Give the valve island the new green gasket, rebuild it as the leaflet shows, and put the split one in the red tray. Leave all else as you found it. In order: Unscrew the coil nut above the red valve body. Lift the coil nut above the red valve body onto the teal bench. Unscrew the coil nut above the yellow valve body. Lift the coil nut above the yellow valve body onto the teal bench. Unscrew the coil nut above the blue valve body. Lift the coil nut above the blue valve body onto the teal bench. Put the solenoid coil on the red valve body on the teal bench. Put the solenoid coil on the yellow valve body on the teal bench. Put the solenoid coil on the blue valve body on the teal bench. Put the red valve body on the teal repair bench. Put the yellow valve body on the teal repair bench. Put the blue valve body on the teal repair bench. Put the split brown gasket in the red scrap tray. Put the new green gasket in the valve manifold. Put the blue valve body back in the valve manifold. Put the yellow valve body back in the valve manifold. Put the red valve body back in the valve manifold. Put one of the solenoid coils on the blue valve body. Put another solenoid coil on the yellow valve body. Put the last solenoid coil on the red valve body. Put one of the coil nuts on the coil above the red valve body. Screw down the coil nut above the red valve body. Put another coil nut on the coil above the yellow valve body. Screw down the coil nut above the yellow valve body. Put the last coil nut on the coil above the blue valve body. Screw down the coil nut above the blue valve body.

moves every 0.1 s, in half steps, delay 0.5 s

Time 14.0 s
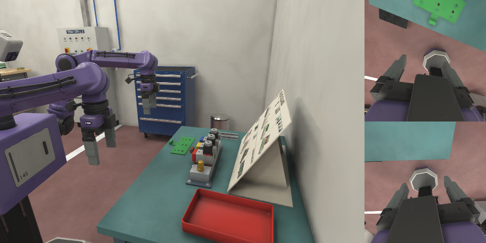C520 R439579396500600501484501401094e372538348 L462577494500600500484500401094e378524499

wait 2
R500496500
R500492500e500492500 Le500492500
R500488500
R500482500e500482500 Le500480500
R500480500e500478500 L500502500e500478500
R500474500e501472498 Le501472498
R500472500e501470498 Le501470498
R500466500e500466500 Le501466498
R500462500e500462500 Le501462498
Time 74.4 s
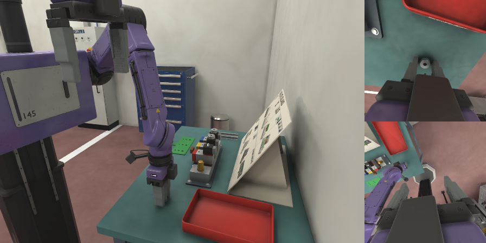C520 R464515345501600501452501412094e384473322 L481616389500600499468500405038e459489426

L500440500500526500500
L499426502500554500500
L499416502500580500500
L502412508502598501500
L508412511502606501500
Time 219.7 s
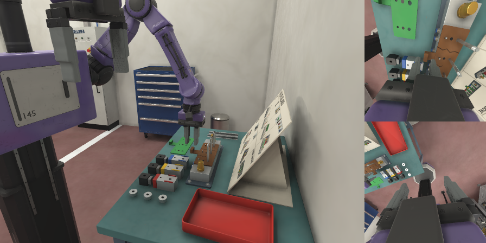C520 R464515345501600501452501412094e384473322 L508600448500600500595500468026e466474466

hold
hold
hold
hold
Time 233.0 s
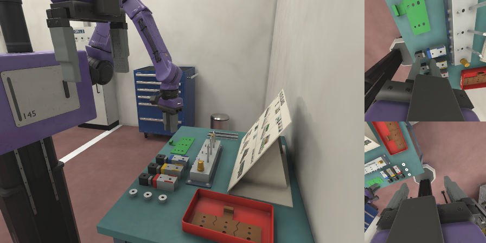C520 R464514345501600501452501412094e384473322 L487585452500600499573499431026e447461479

L493556590502472501500
L496570569503484499500
L499576547503492499500
L499578527
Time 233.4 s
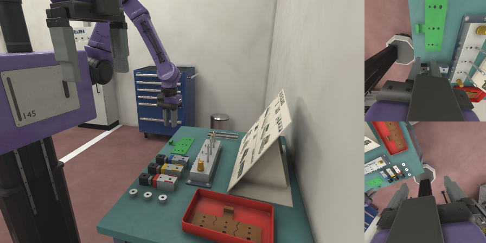C520 R464514345501600501452501412094e384473322 L486587472500600499589499453026e443460482

L499574511
L498566503
L497558501
L500548500
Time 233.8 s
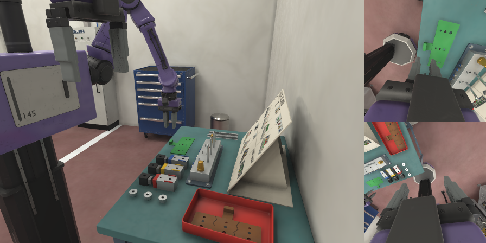C520 R464514345501600501452501412094e384473322 L485598486500600499595500468026e452466487

L498540499
L500532500
L500524500
hold
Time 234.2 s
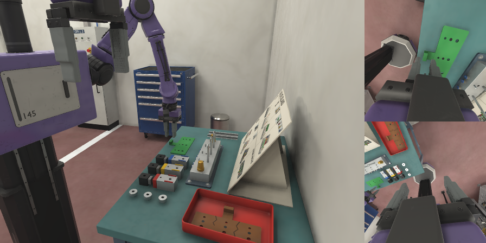C520 R464515345501600501452501412094e384473322 L485609488500600500595500468026e461472487

hold
hold
hold
L498500499500500500474
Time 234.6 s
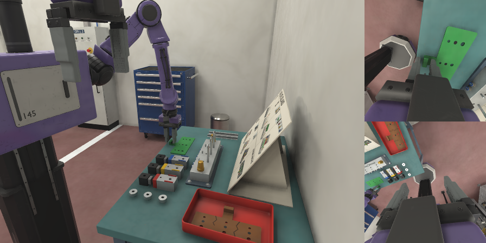C520 R464515345501600501452501412094e384473322 L485616488500600500595500468026e468479486

hold
hold
hold
hold
hold
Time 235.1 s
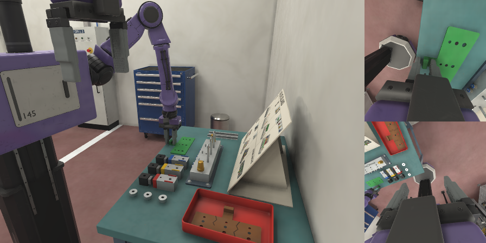C520 R464514345501600501452501412094e384473322 L485617488501600500595500468026e469479486

L499488502
L499476502
L500458500
L500444500
L498430499
L498422499
L499418497e420446503
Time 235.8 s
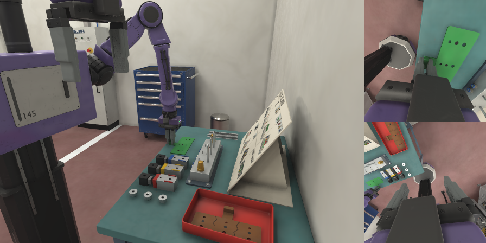C520 R464515345501600501452501412094e384473322 L484616488500600500595500468011e469479486

L501416494
L507418488
L512422479e436462467
L520430465e455470449
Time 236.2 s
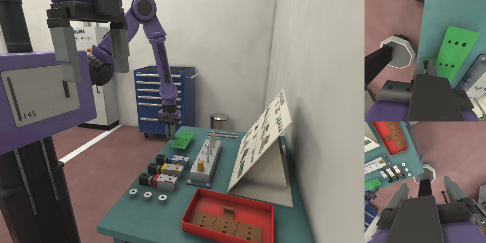C520 R464515345501600501452501412094e384473322 L485608488501600500595500468011e462472487

L529440452
L536456440
L540470433
L542484429
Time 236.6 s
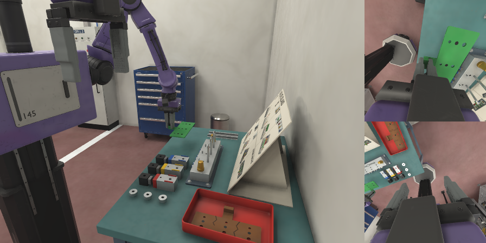C520 R464514345501600501452501412094e384473322 L485594487501600500595499468011e448464486

L543492428498498499500
L542494425
L543492423
L542492425
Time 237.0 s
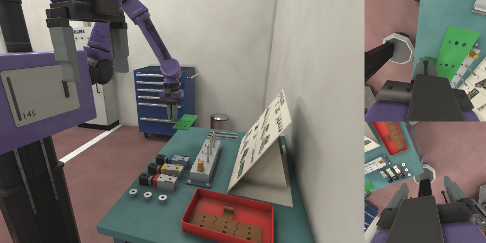C520 R464514345501600501452501412094e384473322 L489584480500600501595500468011e442459478

L541492427
L540494433
L537498438
L529508448
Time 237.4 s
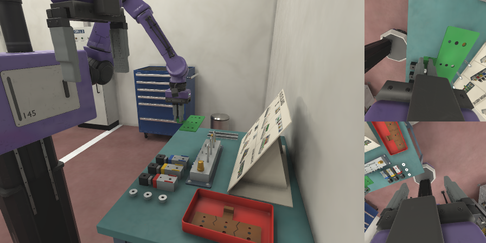C520 R464514345501600501452501412094e384473322 L496582468500600501595500469011e445460471

L523516458
L516522472
L508526486
L503526495
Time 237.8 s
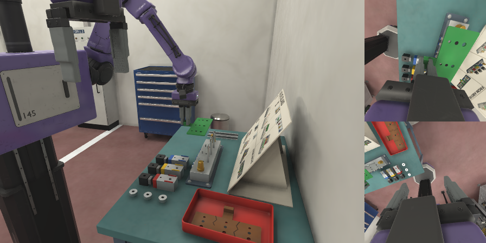C520 R464515345501600501452501412094e384473322 L502580456500600501595500469011e448462465

L501520498
L500512500
hold
hold
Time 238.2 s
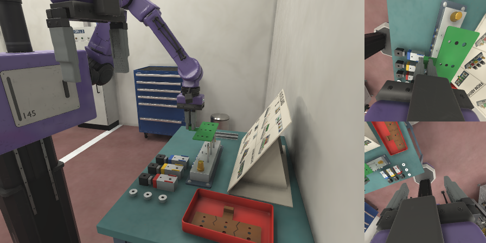C520 R464515345501600501452501412094e384473322 L507583448500600500595500469011e453465460

L500500500
hold
hold
L501500503
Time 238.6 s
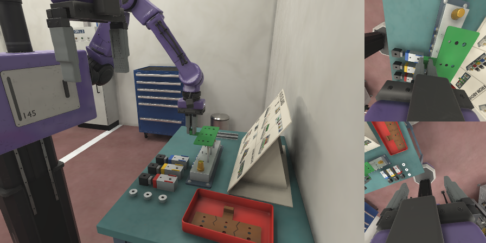C520 R464515345501600501452501412094e384473322 L507586448500600500595500469011e455466459

L503500504
L503502504
L503502504
L501502503
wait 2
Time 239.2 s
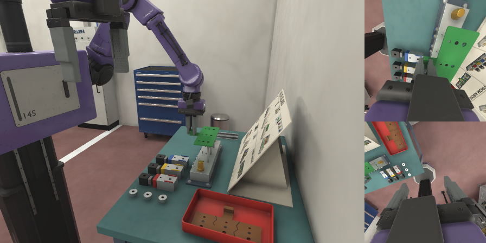C520 R464515345501600501452501412094e384473322 L508587448500600500595500469011e456467459

L498502499500502500500
L498506499
L498510499
L498510499
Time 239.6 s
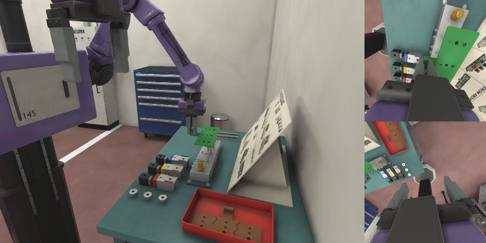C520 R464515345501600501452501412094e384473322 L508587448500600500595500469011e456467459

hold
hold
hold
L500504500
L500508500
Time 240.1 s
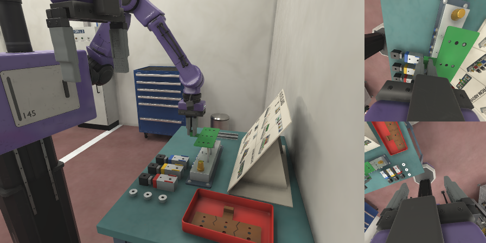C520 R464515345501600501452501412094e384473322 L508589448500600500595500468011e457468459

L500514500
L500518500
L498522499
L498524499
L500526500
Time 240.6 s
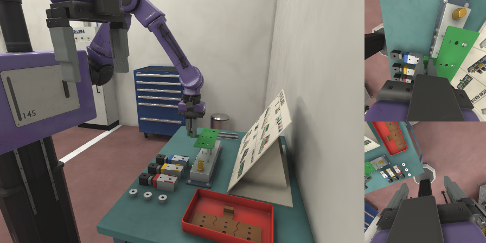C520 R464514345501600501452501412094e384473322 L508589448500600500595500468011e457468459

L500526500
L500526500
L500524500
L500524500
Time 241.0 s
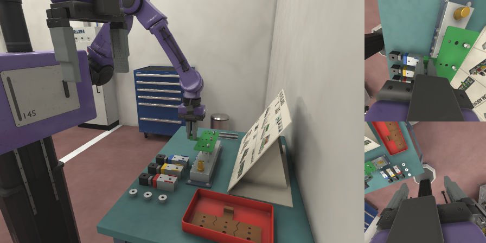C520 R464515345501600501452501412094e384473322 L508593448500600500595500468011e459469458

L500522500
L497522501
L498520499
L500516500
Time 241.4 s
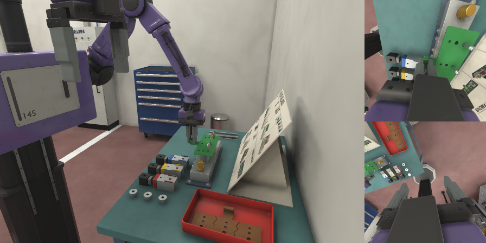C520 R464515345501600501452501412094e384473322 L508598448500600500595500468011e463472458

L500512500
L500508500
hold
hold
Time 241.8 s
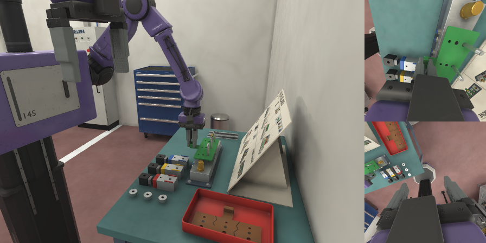C520 R464515345501600501452501412094e384473322 L508601448500600500595500468011e464474457

hold
L500502500
L500504500
L500508500
